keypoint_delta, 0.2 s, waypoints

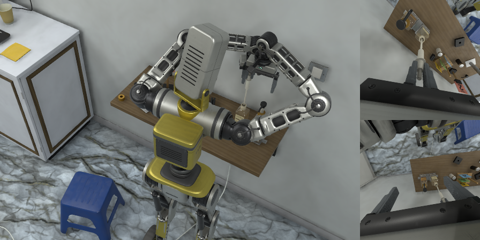R 331 1145 1266, 0 100 0, -90 0 44, 110. L 340 1287 1485, 0 98 20, -100 0 1, 15. Base. Camera 1660, 1 73 68, 100 -2 0

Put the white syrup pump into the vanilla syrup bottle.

R500500500 L499532501514501499488500500 B500500500
